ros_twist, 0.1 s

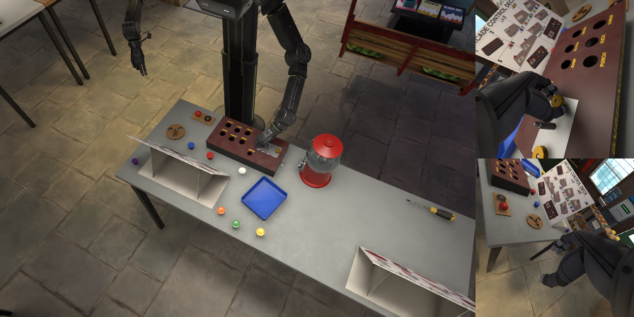R 397 -297 1013, 0 0 -100, 76 65 0, 50, tips 13 8 104, 20 71 106, 5 71 105, -8 34 56, -18 33 50. L 439 422 874, 1 -1 -100, -76 65 -1, 16, tips 15 -26 104, 20 -56 104, 6 -53 105, -8 -34 53, -18 -33 48. Base. Camera 1253 720 2090, -47 -25 -84, -47 88 0

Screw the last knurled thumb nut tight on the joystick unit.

right_twist: {linear: {x: 0.000, y: 0.000, z: 0.000}, angular: {x: 0.00, y: 0.00, z: 0.00}}
right_gripper: {position: 0.050}
right_thumb: {thumb_x: 0.000, thumb_y: 0.000, thumb_z: 0.000}
right_index: {index_x: 0.000, index_y: 0.000, index_z: 0.000}
right_middle: {middle_x: 0.000, middle_y: 0.000, middle_z: 0.000}
right_ring: {ring_x: 0.000, ring_y: 0.000, ring_z: 0.000}
right_little: {little_x: 0.000, little_y: 0.000, little_z: 0.000}
left_twist: {linear: {x: -0.006, y: -0.005, z: -0.001}, angular: {x: -0.02, y: 0.01, z: -0.32}}
left_gripper: {position: 0.001}
left_thumb: {thumb_x: -0.007, thumb_y: -0.009, thumb_z: 0.004}
left_index: {index_x: 0.000, index_y: 0.000, index_z: 0.000}
left_middle: {middle_x: 0.000, middle_y: 0.000, middle_z: 0.000}
left_ring: {ring_x: 0.001, ring_y: 0.000, ring_z: -0.011}
left_little: {little_x: 0.004, little_y: 0.000, little_z: -0.012}
cmd_vel: {linear: {x: 0.000, y: 0.000}, angular: {z: 0.00}}
